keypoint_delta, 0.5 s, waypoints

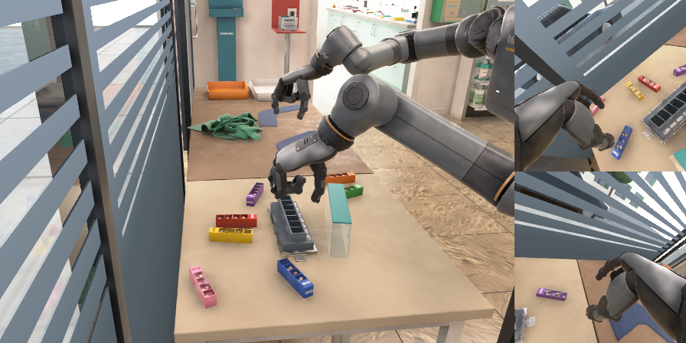R 87 319 1133, -15 99 -9, -83 -7 56, 34, tips 17 11 124, 26 79 125, 6 44 75, -13 40 67. L 74 359 710, 3 99 14, 100 -2 -7, 34, tips 17 -11 124, 26 -79 125, 6 -44 75, -13 -40 67. Base. Camera 552, 0 40 92, 100 -1 0

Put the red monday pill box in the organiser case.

R470525426459495492492495509t500504500i500495500m500500500r500500500 L495514450503492527516492536t500496500i500505500m500500500r500500500 B500500500
